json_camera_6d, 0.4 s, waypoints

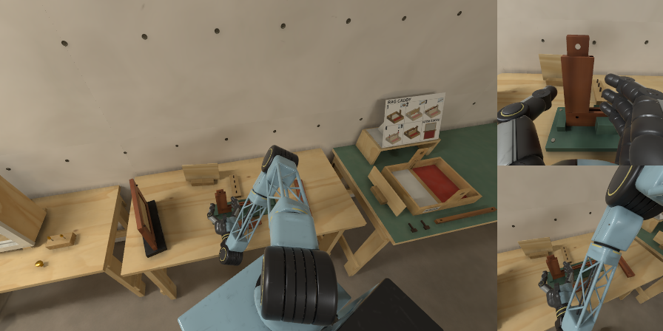R -133 208 1217, -20 -67 71, 98 -13 15, 83, tips 0 -55 175, 30 52 178, 0 52 178, -30 52 178. Camera 1180, 0 -67 -74
{"arm": {"position": [-0.133, 0.208, 1.217], "rotation": [0.011, -0.730, -0.684, 0.980, -0.128, 0.153], "gripper": 0.083, "thumb": [0.000, -0.055, 0.175], "index": [0.030, 0.052, 0.178], "middle": [0.000, 0.052, 0.178], "ring": [-0.030, 0.052, 0.178]}}

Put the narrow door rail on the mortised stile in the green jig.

{"arm": {"position": [-0.106, 0.229, 1.193], "rotation": [0.210, -0.914, -0.348, 0.965, 0.136, 0.224], "gripper": 0.083, "thumb": [0.000, -0.054, 0.175], "index": [0.030, 0.052, 0.178], "middle": [0.000, 0.052, 0.178], "ring": [-0.030, 0.052, 0.178]}}
